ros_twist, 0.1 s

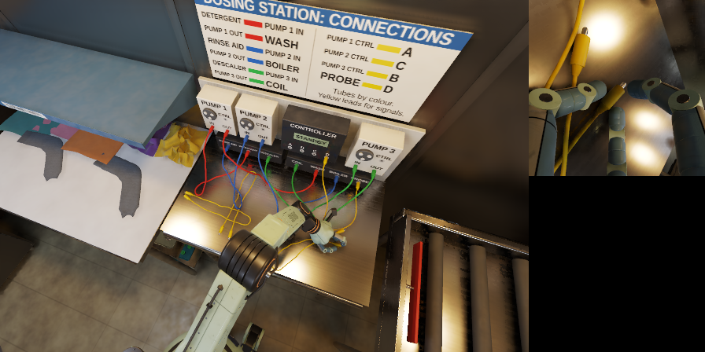R 520 -295 921, 5 -72 -69, -84 -40 36, 26, tips 0 -21 146, 18 10 147, -18 11 147. Base. Camera 199 -141 1909, 44 20 -88, 38 -93 -2

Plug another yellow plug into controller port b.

twist: {linear: {x: 0.002, y: -0.002, z: -0.005}, angular: {x: 0.00, y: 0.00, z: 0.00}}
gripper: {position: 0.021}
thumb: {thumb_x: 0.000, thumb_y: 0.043, thumb_z: 0.001}
index: {index_x: -0.020, index_y: -0.010, index_z: 0.000}
middle: {middle_x: 0.026, middle_y: -0.020, middle_z: 0.002}
cmd_vel: {linear: {x: 0.000, y: 0.000}, angular: {z: 0.00}}
